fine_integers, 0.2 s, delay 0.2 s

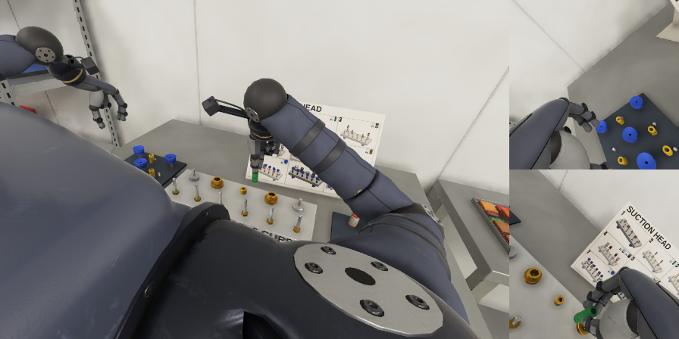R 493 -70 177, 0 -1 -100, 99 15 -1, 7, tips 15 34 124, 25 57 126, 6 57 125, -10 43 56, -22 41 51. L 507 380 204, 0 0 -100, -100 2 0, 52, tips 15 -13 124, 24 -80 125, 6 -80 125, -10 -40 66, -21 -39 60. Base. Camera 20 -189 489, 81 21 -55, 30 -95 8
49251,-7020,17673,20428,23857,-124,718,1475,3448,12442,2464,5673,12599,621,5661,12478,-1007,4315,5562,-2190,4144,5056,50651,37968,20422,-21998,22407,41,5157,1510,-1343,12442,2357,-7978,12542,607,-8021,12535,-991,-4001,6615,-2106,-3913,5957,0,0,0

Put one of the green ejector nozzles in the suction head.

51737,2745,16223,20413,23870,-32,0,1650,4448,12149,2227,4994,12313,606,5294,12308,-1020,4342,5548,-2149,4145,5051,50648,37952,20446,-21996,22417,28,5158,1522,-1333,12443,2376,-7970,12564,605,-8039,12539,-997,-4011,6684,-2157,-3910,5974,1,0,2
